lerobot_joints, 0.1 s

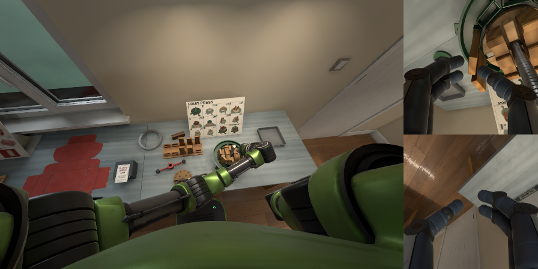R joints 77 12 118 -25 -96 -134, 156 -696 312, 14 -11 -98, 64 77 0, 20, tips 0 -19 146, 12 18 147, -12 18 147. L joints -67 32 64 -37 -101 -59, 386 -305 183, 16 -23 -96, 59 80 -9, 18, tips 0 18 145, 12 -17 147, -12 -17 147. Torso joints 740. Base. Head -6 59. Camera 100 -11 950, 51 -5 -86, -10 -99 0
{"right_j1.pos": 77.3, "right_j2.pos": 12.1, "right_j3.pos": 117.8, "right_j4.pos": -25.2, "right_j5.pos": -95.7, "right_j6.pos": -134.4, "right_grip.pos": 16, "right_thumb_x.pos": 0.0, "right_thumb_y.pos": -18.7, "right_thumb_z.pos": 145.6, "right_index_x.pos": 11.5, "right_index_y.pos": 18.1, "right_index_z.pos": 146.7, "right_middle_x.pos": -11.5, "right_middle_y.pos": 17.8, "right_middle_z.pos": 146.7, "left_j1.pos": -66.8, "left_j2.pos": 32.0, "left_j3.pos": 64.4, "left_j4.pos": -37.5, "left_j5.pos": -101.4, "left_j6.pos": -59.3, "left_grip.pos": 14, "left_thumb_x.pos": 0.0, "left_thumb_y.pos": 17.7, "left_thumb_z.pos": 145.3, "left_index_x.pos": 11.5, "left_index_y.pos": -17.3, "left_index_z.pos": 146.8, "left_middle_x.pos": -11.5, "left_middle_y.pos": -17.4, "left_middle_z.pos": 146.7, "t1.pos": 739.9, "forward.pos": 0.0, "left.pos": 0.0, "turn_left.pos": 0.0, "pan.pos": -5.8, "tilt.pos": 58.9}

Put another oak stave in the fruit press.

{"right_j1.pos": 77.3, "right_j2.pos": 12.1, "right_j3.pos": 117.9, "right_j4.pos": -25.2, "right_j5.pos": -95.7, "right_j6.pos": -134.4, "right_grip.pos": 16, "right_thumb_x.pos": 0.0, "right_thumb_y.pos": -18.8, "right_thumb_z.pos": 145.6, "right_index_x.pos": 11.5, "right_index_y.pos": 18.4, "right_index_z.pos": 146.6, "right_middle_x.pos": -11.5, "right_middle_y.pos": 18.3, "right_middle_z.pos": 146.9, "left_j1.pos": -65.0, "left_j2.pos": 28.7, "left_j3.pos": 78.1, "left_j4.pos": -38.8, "left_j5.pos": -105.2, "left_j6.pos": -71.8, "left_grip.pos": 15, "left_thumb_x.pos": 0.0, "left_thumb_y.pos": 18.1, "left_thumb_z.pos": 145.3, "left_index_x.pos": 11.5, "left_index_y.pos": -17.2, "left_index_z.pos": 146.8, "left_middle_x.pos": -11.5, "left_middle_y.pos": -17.3, "left_middle_z.pos": 146.6, "t1.pos": 739.8, "forward.pos": 0.0, "left.pos": 0.1, "turn_left.pos": 0.0, "pan.pos": -5.8, "tilt.pos": 59.0}
